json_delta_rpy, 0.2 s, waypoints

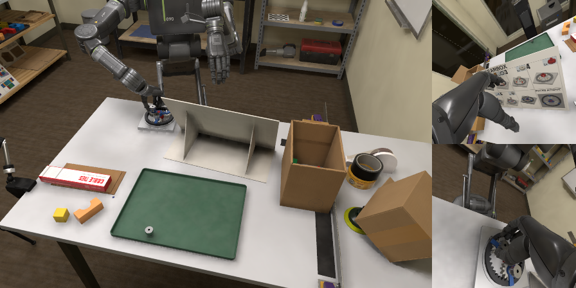R 450 -166 61, -1 0 -100, -77 64 1, 30, tips 18 25 124, 21 70 126, 4 70 125, -12 68 122, -28 71 109. L 620 82 305, 0 0 -100, -100 0 0, 96, tips 15 12 123, 21 -106 124, 4 -106 125, -13 -107 122, -28 -104 102. Base. Camera 1615 -93 871, -72 14 -67, 17 98 2

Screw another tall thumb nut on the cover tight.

{"right": {"position": {"x": 1.8, "y": 0.4, "z": -0.7}, "rotation": {"roll": 0.0, "pitch": 0.0, "yaw": 0.3}, "grip": 0.44, "thumb": {"thumb_x": -6.5, "thumb_y": -10.2, "thumb_z": 0.2}, "index": {"index_x": -0.1, "index_y": 0.7, "index_z": 0.1}, "middle": {"middle_x": 0.0, "middle_y": 0.4, "middle_z": 0.0}, "ring": {"ring_x": -0.2, "ring_y": 2.4, "ring_z": 0.0}, "little": {"little_x": 0.7, "little_y": 1.6, "little_z": 0.4}}, "left": {"position": {"x": 1.3, "y": 0.3, "z": -0.7}, "rotation": {"roll": 0.0, "pitch": 0.1, "yaw": 0.0}}, "base": {"forward": 0.1, "left": 0.0, "turn_left": 0.0}}
